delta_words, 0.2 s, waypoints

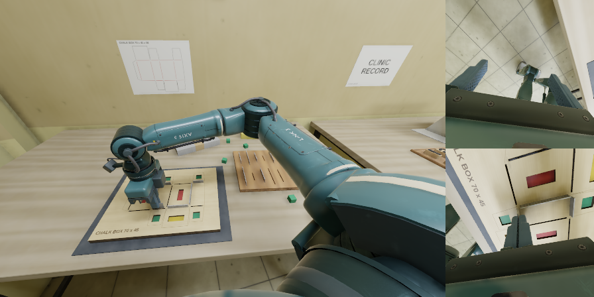R -198 379 269, 0 100 0, -8 0 100, 1. L -492 299 -23, 0 100 0, 62 0 78, 110. Base. Head -34 35. Camera 426, 0 57 82, 100 0 0

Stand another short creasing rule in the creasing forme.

R down 6 close 1 B500500500
